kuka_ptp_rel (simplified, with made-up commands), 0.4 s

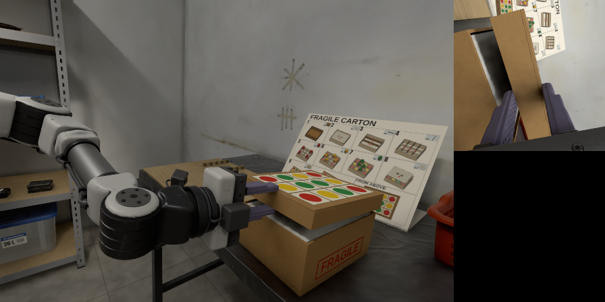R joints -14 76 102 92 13 -78 -11, 896 -299 138, 100 -4 -7, 7 0 100, 31. Torso joints 598. Base. Camera 615 -549 302, 58 78 -22, 81 -58 6

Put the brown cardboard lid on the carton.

PTP_REL {A1 0.18, A2 -0.24, A3 0.10, A4 -0.38, A5 0.24, A6 0.12, A7 -0.18}
GRIP(0.0)
